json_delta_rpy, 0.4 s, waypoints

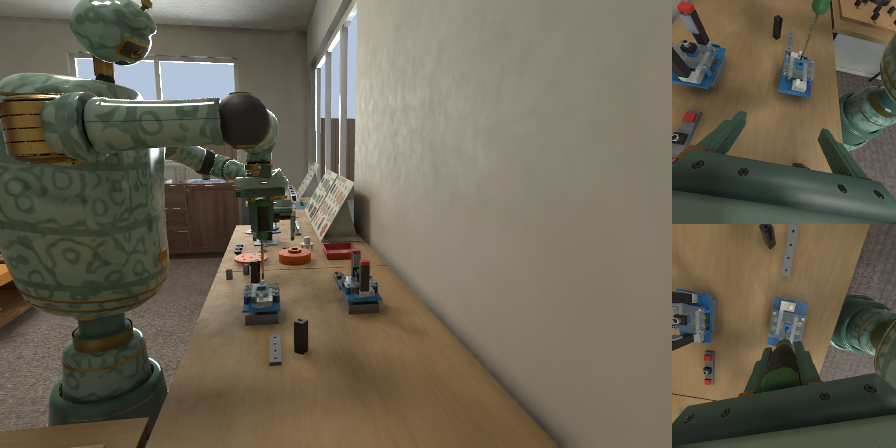R 379 38 1013, 3 -8 -100, -89 -46 1, 29. L 397 242 940, 0 -71 -71, -100 0 0, 100. Base. Camera 455 -958 1216, 11 97 -20, 99 -11 1

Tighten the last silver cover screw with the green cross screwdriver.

{"right": {"position": {"x": 13.3, "y": 11.2, "z": 0.4}, "rotation": {"roll": 0.2, "pitch": 0.0, "yaw": 50.5}, "grip": 0.00}, "left": {"position": {"x": -0.1, "y": -0.2, "z": -0.1}}, "base": {"forward": 0.1, "left": 0.0, "turn_left": 0.0}}
